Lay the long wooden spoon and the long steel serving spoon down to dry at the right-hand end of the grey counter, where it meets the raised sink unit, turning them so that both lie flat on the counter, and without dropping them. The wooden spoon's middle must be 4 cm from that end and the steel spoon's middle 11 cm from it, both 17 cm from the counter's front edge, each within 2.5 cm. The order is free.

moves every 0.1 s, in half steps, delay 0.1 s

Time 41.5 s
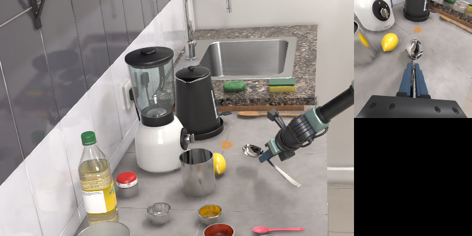C525 R544713634465568565588500547008e624626578

R500498500
hold
R500500504
R505502527500498500500
R512502554500494500500
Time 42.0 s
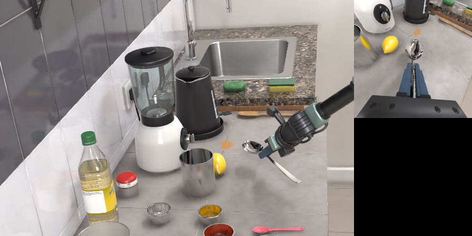C525 R544711635465567565588500547008e624625578

R515502580500486500500
R518500596500476500500
R517500602500470500500
R517502600502468500500
R517502598502466500500e447504541
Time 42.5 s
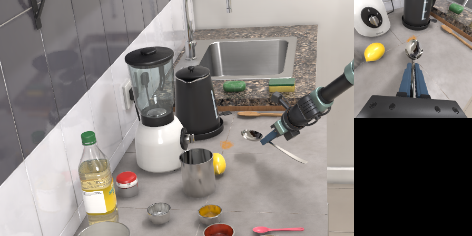C525 R548712659453568557577500564008e619620583

R519500599500466500500e438514550
R520500597498468500500e431526561
R518502594500468500500e428538571
R518502594500466500500e426550585
R520502593500466502500e428554603
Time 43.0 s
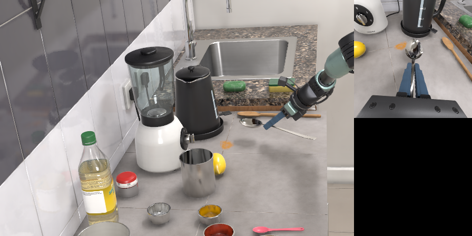C525 R554713687438568540553499585008e602625598

R520502595500466502500
R518504594500468502500
R516516592500474500500
R513530588500482500500
R505540565500490500500
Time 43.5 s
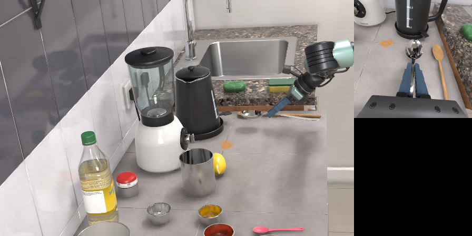C525 R559716713429568520527500596008e586640630

R498544536
R494536515
R495526508
R496514504
hold
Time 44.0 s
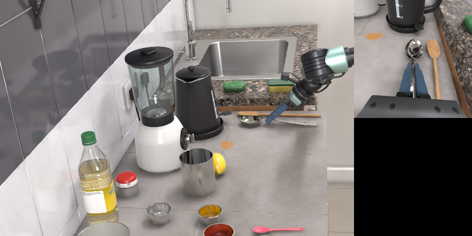C525 R558725721429568518524500597008e586650643

hold
R500502498500500500519
hold
hold
hold
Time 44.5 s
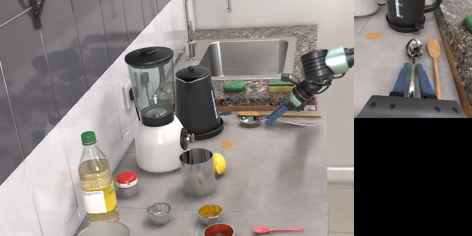C525 R558726721429567518525500597027e586650643

R500496500
R506480499
R514460498
R529442493
R541428490500500500540
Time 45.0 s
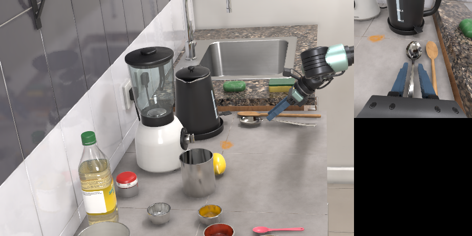C525 R560720720429568518524499597027e585648642

R550428487500500500540
R552434486500500500540
R543448489500500500539
R531462493
R514480498
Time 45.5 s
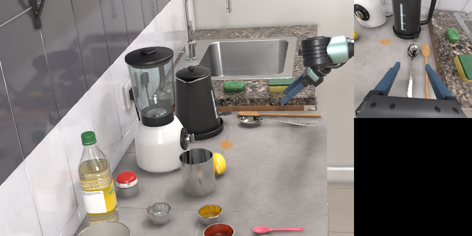C525 R573702717429567519525499597077e585639640

hold
hold
R500502500
hold
hold
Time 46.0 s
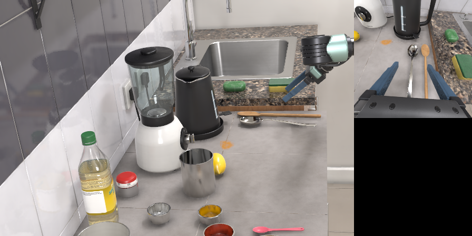C525 R574701717429567519525499597080e585638641

hold
hold
hold
hold
hold
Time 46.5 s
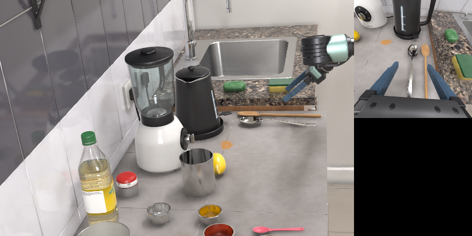C525 R574701717429567519525499597080e585638641

done
